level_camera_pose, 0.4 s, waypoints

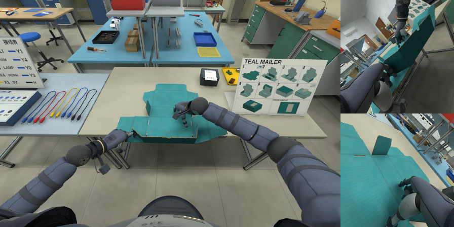R 55 575 449, -1 100 3, -48 -4 88, 77, tips 14 -18 119, 16 104 124, 6 44 75, -10 40 66, -22 39 60. L -202 582 295, 22 93 28, -57 36 -74, 42, tips 15 -7 120, 16 -86 121, 6 -44 75, -10 -40 66, -21 -39 59. Base. Head 2 50. Camera 586, 0 77 64, 100 0 0
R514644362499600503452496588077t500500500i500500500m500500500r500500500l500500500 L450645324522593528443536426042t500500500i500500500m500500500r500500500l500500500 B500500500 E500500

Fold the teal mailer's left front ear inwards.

R514648361500600500452500588062t500502501i502488503 L459640329503600504459505409043i500499500l500501501
